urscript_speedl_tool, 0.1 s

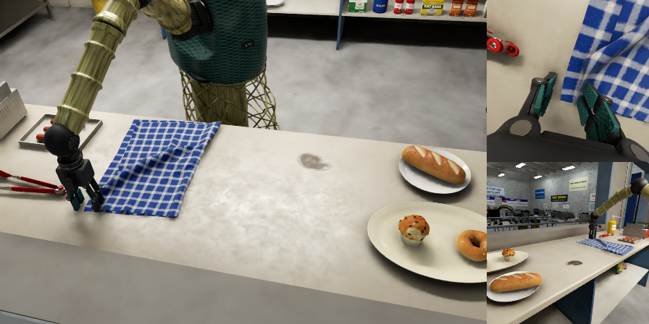R -514 920 901, 0 100 0, 99 0 -14, 50. Camera 940, -4 66 75, 100 6 0

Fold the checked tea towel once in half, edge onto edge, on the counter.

speedl(in_tool([0.001, -0.014, 0.000, 0.00, 0.00, 0.00]), a=5)
rq_move(141)
